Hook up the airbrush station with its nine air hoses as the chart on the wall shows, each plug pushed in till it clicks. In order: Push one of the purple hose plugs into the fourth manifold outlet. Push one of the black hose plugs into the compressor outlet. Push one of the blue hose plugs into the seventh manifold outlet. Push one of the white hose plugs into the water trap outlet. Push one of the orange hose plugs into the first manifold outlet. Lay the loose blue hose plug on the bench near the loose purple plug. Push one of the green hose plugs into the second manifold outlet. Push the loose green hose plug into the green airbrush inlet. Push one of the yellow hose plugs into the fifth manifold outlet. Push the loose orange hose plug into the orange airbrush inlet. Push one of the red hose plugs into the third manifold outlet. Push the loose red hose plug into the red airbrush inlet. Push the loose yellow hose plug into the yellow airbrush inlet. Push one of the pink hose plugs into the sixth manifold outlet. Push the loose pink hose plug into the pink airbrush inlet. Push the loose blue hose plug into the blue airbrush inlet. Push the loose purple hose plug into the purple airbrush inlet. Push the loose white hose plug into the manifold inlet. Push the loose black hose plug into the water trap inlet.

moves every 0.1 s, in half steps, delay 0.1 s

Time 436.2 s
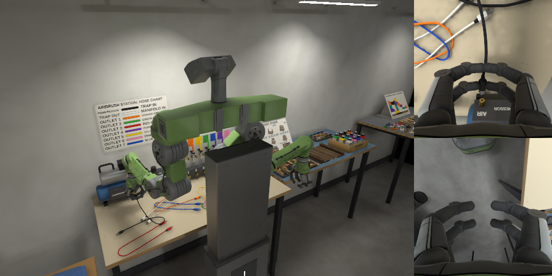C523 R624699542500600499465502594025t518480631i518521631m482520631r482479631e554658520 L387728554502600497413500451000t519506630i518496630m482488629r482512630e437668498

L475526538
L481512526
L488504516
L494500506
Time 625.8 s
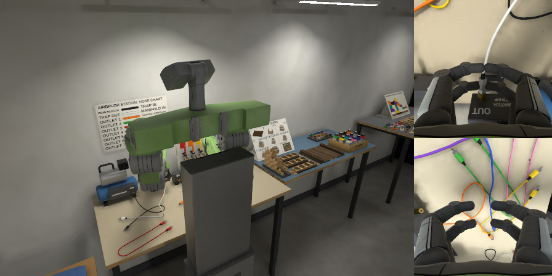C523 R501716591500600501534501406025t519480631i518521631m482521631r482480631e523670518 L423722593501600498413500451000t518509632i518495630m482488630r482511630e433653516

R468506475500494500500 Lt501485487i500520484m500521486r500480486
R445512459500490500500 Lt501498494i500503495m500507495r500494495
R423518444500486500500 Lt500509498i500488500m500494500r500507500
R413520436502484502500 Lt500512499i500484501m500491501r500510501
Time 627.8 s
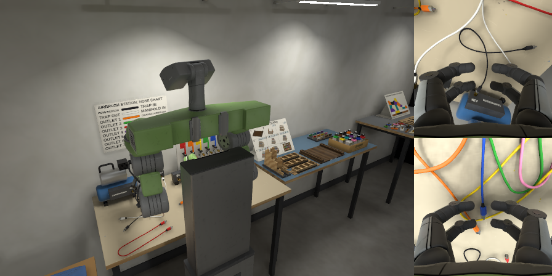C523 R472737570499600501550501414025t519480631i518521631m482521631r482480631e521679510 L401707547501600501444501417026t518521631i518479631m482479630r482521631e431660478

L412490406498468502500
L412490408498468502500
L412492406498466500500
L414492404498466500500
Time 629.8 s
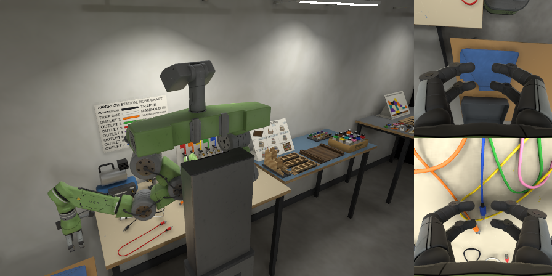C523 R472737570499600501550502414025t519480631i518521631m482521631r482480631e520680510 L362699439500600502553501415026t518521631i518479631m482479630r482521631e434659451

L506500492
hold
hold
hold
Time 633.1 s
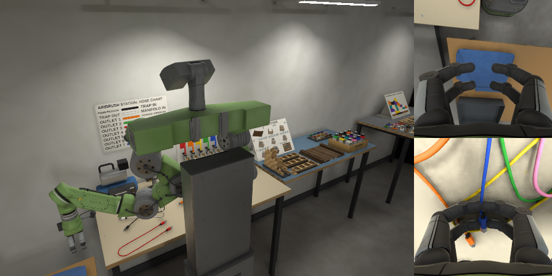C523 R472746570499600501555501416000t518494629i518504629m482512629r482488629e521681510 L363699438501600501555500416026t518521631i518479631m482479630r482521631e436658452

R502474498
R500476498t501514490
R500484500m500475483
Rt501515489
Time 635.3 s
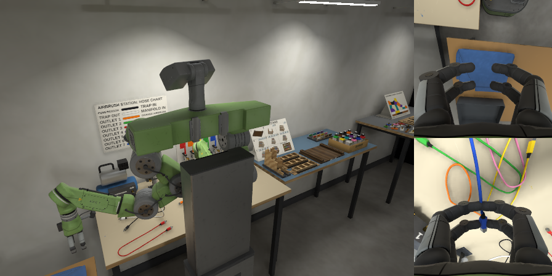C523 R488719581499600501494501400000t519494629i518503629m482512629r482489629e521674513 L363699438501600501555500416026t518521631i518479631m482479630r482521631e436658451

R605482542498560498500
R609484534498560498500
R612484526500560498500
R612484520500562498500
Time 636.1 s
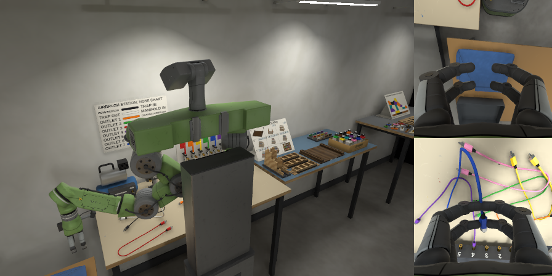C523 R534712591500600501417500443000t519494629i518503629m482512629r482489629e529672518 L363699438501600501555500416026t518521631i518479631m482479630r482521631e436658451

R586500482500560498500e514498494
R586512502498560498500
R590522526498560498500
R593530540500560498500
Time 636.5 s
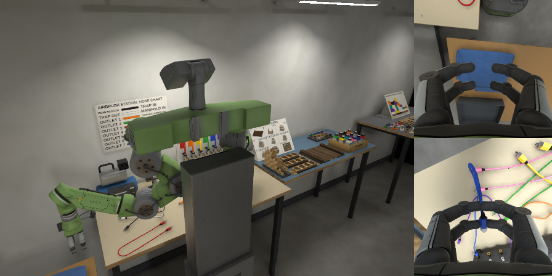C523 R553713589500600500401500486000t519494629i518503629m482512629r482489629e532671518 L363699438501600501555500416026t518521631i518479631m482479630r482521631e436658452

R597534542500560498500
R599534540500560498500
R599534538502560498500
R599534538502560498500
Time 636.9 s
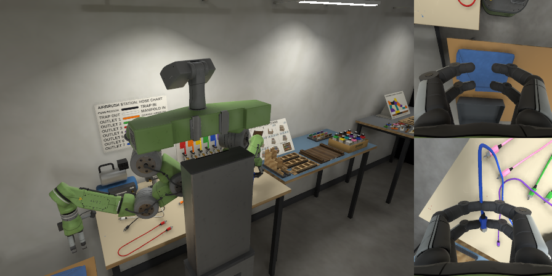C523 R574720598500600498405501531000t519494629i518503629m482512629r482489629e541674530 L364699438501600501555500416026t518521631i518479631m482479630r482521631e436658451

R597536538502560498500
R589542536502558496500
R579552534502556496500
R560560525504544498500
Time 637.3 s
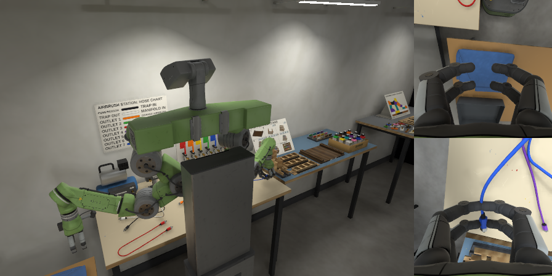C523 R594730606500600497428502569000t519494629i518503629m482512630r482489629e553672541 L364698438501600501555500416026t518521631i518479631m482479630r482521631e436658451

R540562515504532498500m500475482
R518558506504518498500t500508493i500485488m500482488r500517490
R502550502t500495499i500504498m500498497r500502498
R496536498t500485503i500518502m500510501r500490502
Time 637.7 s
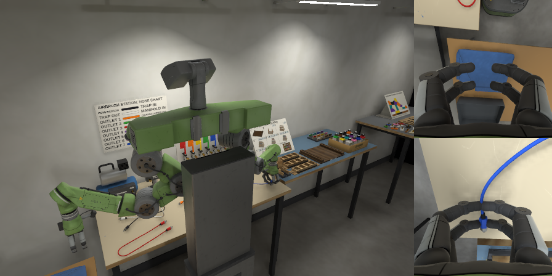C523 R602743609499600498444501583000t519493629i518503629m482512630r482489629e560668547 L364698438501600501555500416026t518521631i518479631m482479630r482521631e436658451

R496522498502498498500t500483503i500521502m500512501r500488502
R498510500t499486503i500520502m500513502r500487502
Rt499495500i500511501m500507501r500494501
hold
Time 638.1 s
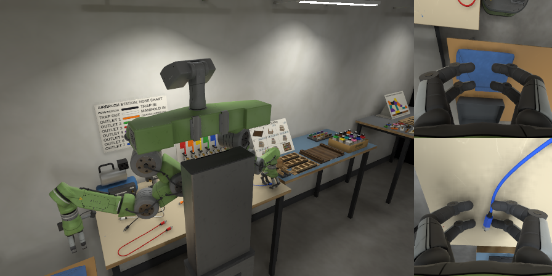C523 R602747609500600499443501582031t519476632i518523630m482524631r482477631e560669547 L364698438501600501555500416026t518521631i518479631m482479630r482521631e436658452

Rt500501499
R498492498i500501500r500501500
R498486498i500499500m500499500
R500472498
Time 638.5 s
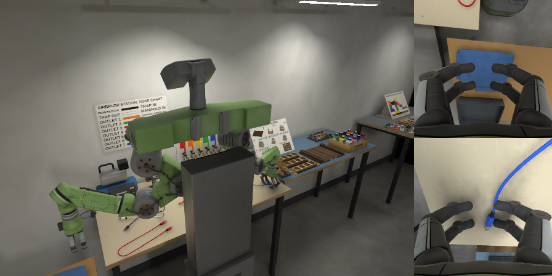C523 R602746610501600499443501582033t518477631i518526631m482525631r482477631e560669547 L364698438501600501555500416026t518521631i518479631m482479630r482521631e436658452

R500456498t500502500i500498500m500500499r500503500
R500448498t500501499i500498499m500497499r500503499
R498452498t500506497i500491496m500490496r500509496
R498464498t500510495i500484492m500482492r500516492
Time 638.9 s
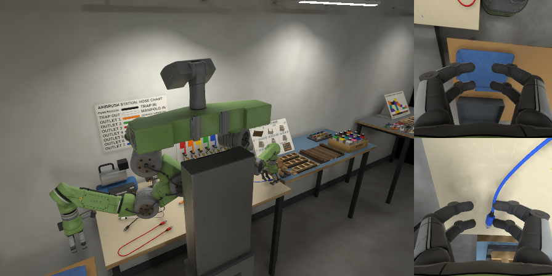C523 R602738610501600499443501582029t518478630i518523630m482524630r482479630e559669546 L364698438501600501555500416026t518521631i518479631m482479630r482521631e436658452

R500476498t500512494i500482490m500480490r500518490
R500488496t500508497i500488495m500487495r500512495
Rt500493504i500511507m500507505r500490505
R500498498t500490506i500517510m500509506r500488506
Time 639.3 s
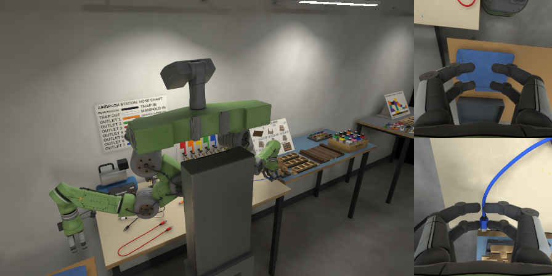C523 R602734610501600499443501582002t518490625i518508623m482514627r482488626e559669546 L364698438501600501555500416026t518521631i518479631m482479630r482521631e436658452

Ri500519509m500511506r500487506
Ri500513505m500508503r500495502
Rr500501499
R498496496m500501500
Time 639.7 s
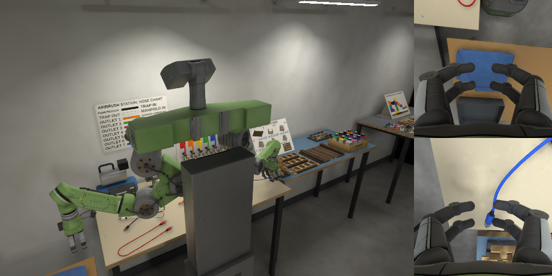C523 R602734610500600499443501582031t518479631i518526634m482525633r482477632e559668546 L364698438501600501555500416026t518521631i518479631m482479630r482521631e436658452

Ri500500499m500498499
R498498496i500498499m500497499
Ri500497498m500496498r500501500
Ri500496498m500495498
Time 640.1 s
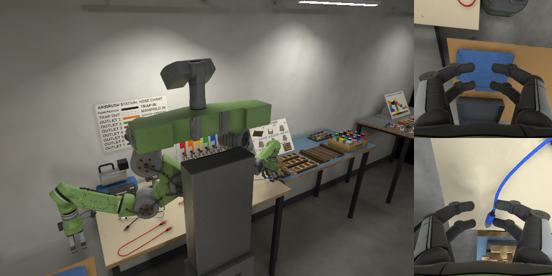C523 R602734609500600499443501582031t518479631i518526633m482525633r482479631e559669546 L364698438501600501555500416026t518521631i518479631m482479630r482521631e436658452

Ri500496498m500495498
Ri500496498
Rm500497499
Ri500498499m500497499
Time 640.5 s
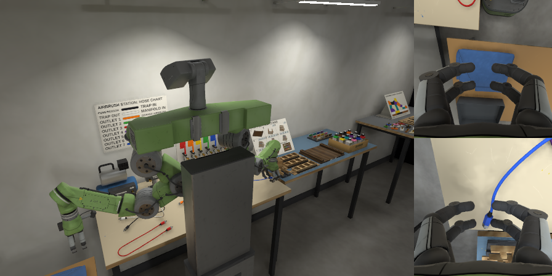C523 R602734609500600499443501582026t518479631i518521631m482521631r482480631e559669546 L364698438501600501555500416026t518521631i518479631m482479630r482521631e436658452

hold
hold
hold
R500504496
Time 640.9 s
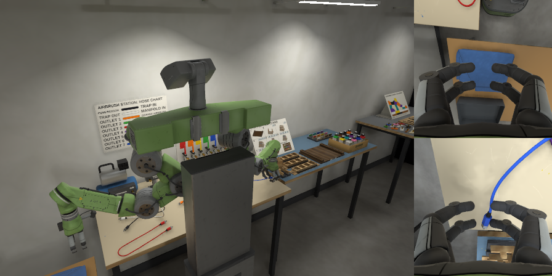C523 R602733609500600499443501582024t518479631i518520630m482519630r482480631e559669546 L364698438501600501555500416026t518521631i518479631m482479630r482521631e436658452

R500512496t500497500i500503501m500503500r500497500
R498522498t500492500i500510501m500510500r500491500
R498530498t500487502i500518504m500518503r500486503
R500534498t500486508i500525511m500524511r500484511
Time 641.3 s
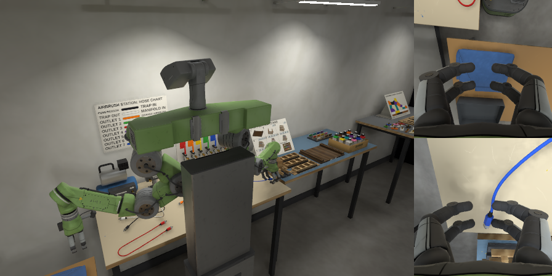C523 R601737609500600499443501582034t518474631i518525631m482525631r482475631e559669546 L364698438501600501555500416026t518521631i518479631m482479630r482521631e436658452

R500532498t500484515i500527515m500525515r500485514
R498522498t500481513i500531511m500529512r500483512
R500510498t500481508i500520506m500519506r500481507
Rt500485502m500509502r500483503
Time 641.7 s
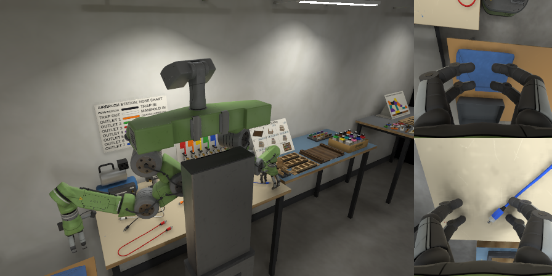C523 R602743610500600499443501582094t518450647i518560646m482561646r482451646e559669547 L364698438501600501555500416026t518521631i518479631m482479630r482521631e436658452

R498504496i500506500m500499500
Rt500495499
Ri500502500
Ri500501499
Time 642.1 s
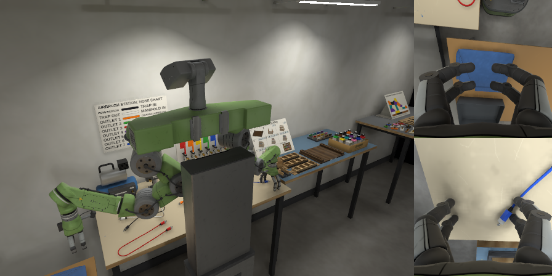C523 R602743609500600500443500582107t518441647i518563647m482561646r482440647e559669547 L364699438501600501555500416026t518521631i518479631m482479630r482521631e436658452

hold
Ri500500499
Ri500499500
R498498498
R498492496i500498500
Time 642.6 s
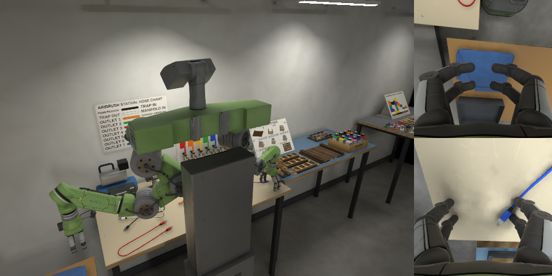C523 R602743609500600500443500582107t518440647i518563646m482561646r482440647e559669546 L364698438501600501555500416026t518521631i518479631m482479630r482521631e436658452

R498474496
R498454498t500502500i500496500m500496500r500501499
R500436500t500508500i500491500m500491500r500507499
R500430498t500511500i500487500m500487500r500511499
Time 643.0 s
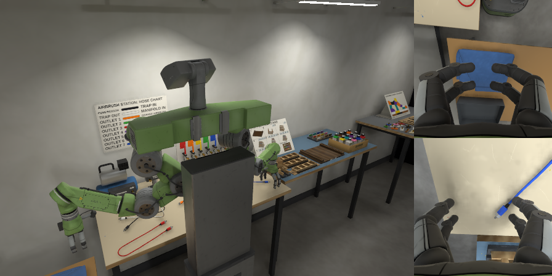C523 R601737609501600499443501582103t518441647i518560646m482559646r482441647e559669546 L364698438501600501555500416026t518521631i518479631m482479630r482521631e436658452

R500432498t500510500i500486500m500487500r500512500
R500442498t500506500i500487496m500487495r500513497
R500458498t500504500i500487490m500487490r500513492
R500474498t500504500i500486485m500487485r500513487
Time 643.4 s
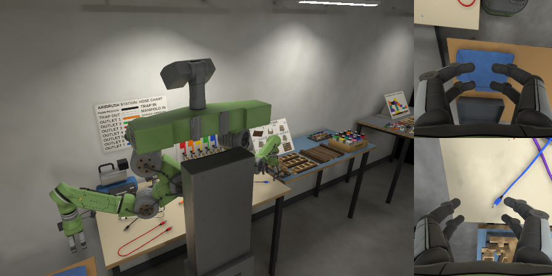C523 R602724609501600500443501582075t518452647i518543644m482542644r482456645e559667546 L364698438501600501555500416026t518521631i518479631m482479630r482521631e436658452

R500488498t500506496i500488488m500489488r500512487
Rt500508492i500489493m500490493r500511491
Rt500509489i500490498m500490498r500510496
Rt500512488i500495500m500495500r500506499
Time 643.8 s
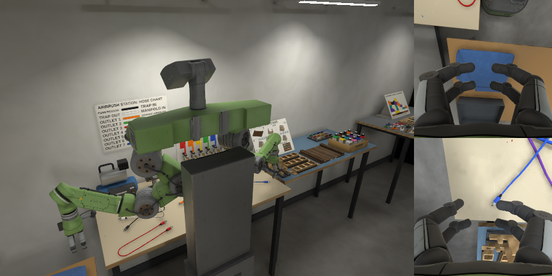C523 R602722609500600499443501582051t518460641i518528631m482528631r482471631e559666546 L364698438501600501555500416026t518521631i518479631m482479630r482521631e436658452

Rt500511491i500495500m500495500r500505500
Rt500509495i500496500m500496500r500505500
Rt500506498
Rt500505500i500498500m500498500
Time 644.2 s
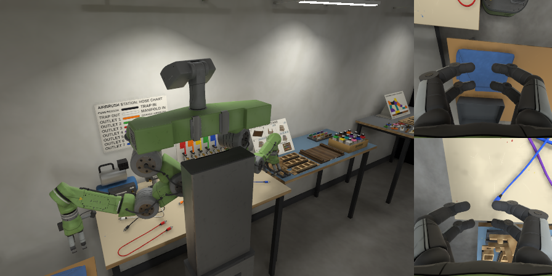C523 R602722609500600499443501582032t518473631i518522631m482522631r482478631e559666546 L364698438501600501555500416026t518521631i518479631m482479630r482521631e436658452

Rr500501500
R494498496t500501500
R480500494500498500500i500499500m500499500r500501500
R458504493500494500500t500504499i500494498m500494498r500506498
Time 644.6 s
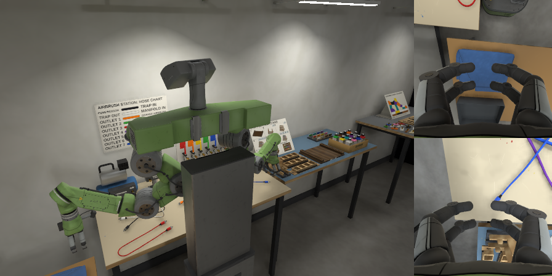C523 R601722609501600499443501582028t518477631i518520631m482520630r482480631e559667546 L364698438501600501555500416026t518521631i518479631m482479630r482521631e436658452

R430508491500488500500t500502500i500501500m500501500r500499500
R406512486500484500500t500502500i500501500m500501500r500499500
R392514484500482500500m500503501r500497501
R386514484500482500500
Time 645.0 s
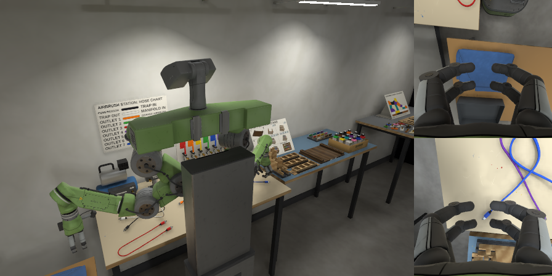C523 R584724607501600499435501576024t518479630i518520630m482520630r482481630e550672541 L364698438501600501555500416026t518521631i518479631m482479630r482521631e436658452

R388514486500482500500
R388514486500482502500
R390514484498482502500
R390516482498482502500
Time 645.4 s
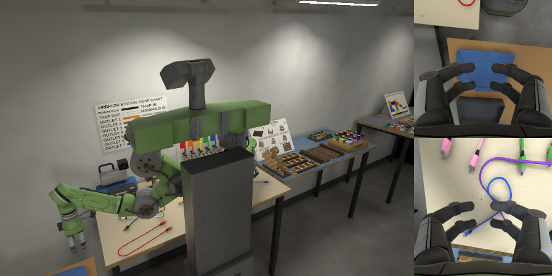C523 R560727605502600500426502567025t518479630i518520630m482520630r482480631e539678533 L363699438501600501555500416026t518521631i518479631m482479630r482521631e436658452

R390518484500482502500
R396520486500484502500
R414524488500486502500
R440528493500490502500
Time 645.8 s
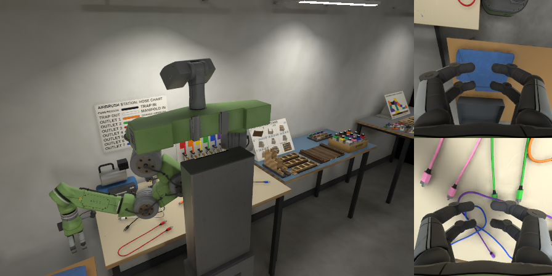C523 R537732602502600499418502557025t518479630i518520630m482520630r482480631e531681527 L363699438501600501555500416026t518521631i518479631m482479630r482521631e436658452

R468526497
R488520498500498502500
R498510498
hold
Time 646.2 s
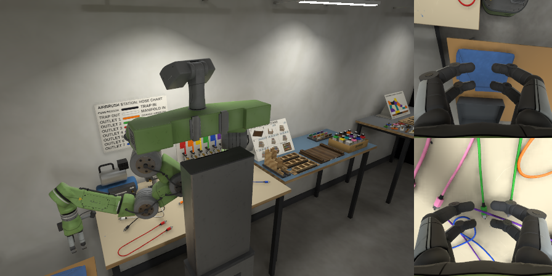C523 R530737601501600499416502554025t518479630i518520630m482520630r482480631e529683526 L363699438501600501555500416026t518521631i518479631m482479630r482521631e436658452

hold
hold
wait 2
R502500500
hold
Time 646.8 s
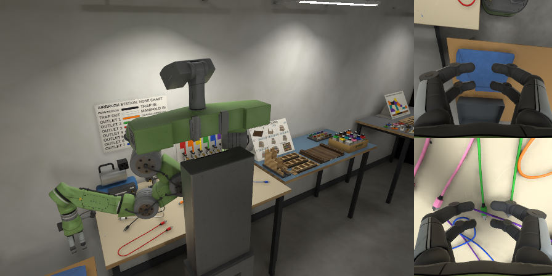C523 R530737601501600499416501554025t518479630i518520630m482520630r482480631e529683526 L363699438501600501555500416026t518521631i518479631m482479630r482521631e436658452

hold
R498506490502498500500
R492514480502494500500
R487524472500492500500
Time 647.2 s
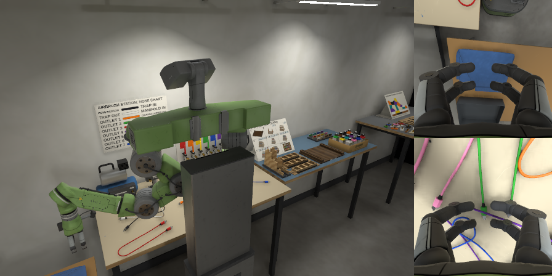C523 R530738601501600499415501553025t518479630i518520630m482520630r482480631e529683525 L363699438501600501555500416026t518521631i518479631m482479630r482521631e436658452

R485532470500492500500
R490538478500494500500
R496538492
R502528504
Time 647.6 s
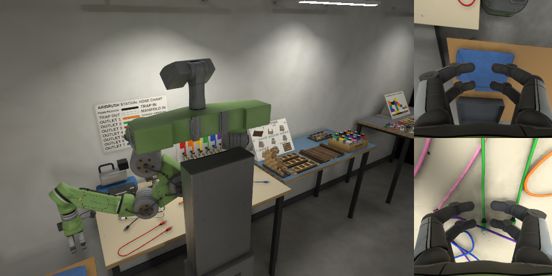C523 R528744596501600499413501549025t518479630i518520630m482520630r482480631e528685519 L363699438501600501555500416026t518521631i518479631m482479630r482521631e436658452

R508516512
R514506520
R516502520t500504500i500498500m500498500r500503500
R514504518t500506501i500496501m500496501r500504501
